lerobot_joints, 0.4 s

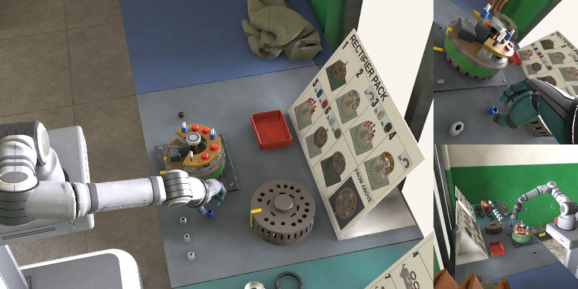R joints 96 63 80 110 -43 41 -39, 453 -152 43, 0 0 -100, 82 57 0, 24, tips 13 21 104, 20 58 105, 5 58 105. Torso joints 494. Base. Camera 315 -1001 1279, 12 64 -76, 98 -21 -2
{"j1.pos": 95.5, "j2.pos": 63.0, "j3.pos": 80.4, "j4.pos": 110.0, "j5.pos": -43.2, "j6.pos": 41.1, "j7.pos": -39.4, "grip.pos": 30, "thumb_x.pos": 12.6, "thumb_y.pos": 20.9, "thumb_z.pos": 104.2, "index_x.pos": 19.7, "index_y.pos": 57.6, "index_z.pos": 105.4, "middle_x.pos": 5.2, "middle_y.pos": 58.0, "middle_z.pos": 105.3, "t1.pos": 494.3, "forward.pos": 0.0, "left.pos": 0.0, "turn_left.pos": 0.0}

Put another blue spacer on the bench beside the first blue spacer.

{"j1.pos": 97.4, "j2.pos": 59.9, "j3.pos": 86.1, "j4.pos": 109.9, "j5.pos": -41.3, "j6.pos": 44.4, "j7.pos": -35.3, "grip.pos": 31, "thumb_x.pos": 12.8, "thumb_y.pos": 20.7, "thumb_z.pos": 104.2, "index_x.pos": 19.6, "index_y.pos": 57.5, "index_z.pos": 105.4, "middle_x.pos": 5.2, "middle_y.pos": 58.9, "middle_z.pos": 105.3, "t1.pos": 495.7, "forward.pos": 0.0, "left.pos": 0.0, "turn_left.pos": 0.0}
